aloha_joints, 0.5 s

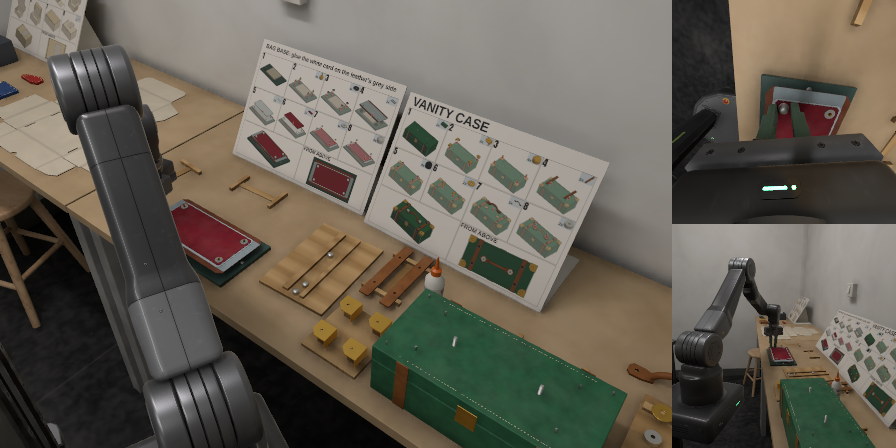R joints -88 56 63 0 60 142, 143 619 41, 0 0 -100, 81 58 0, 19. Torso joints 426. Base. Camera 9 -428 834, 37 68 -64, 88 -48 0
[-1.540, 0.980, 1.105, 0.004, 1.053, 2.485, 0.17, 0.426, 0.000, 0.000, 0.000]

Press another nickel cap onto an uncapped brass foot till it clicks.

[-1.446, 0.884, 1.244, 0.003, 1.011, 2.422, 0.17, 0.426, 0.000, 0.000, 0.000]
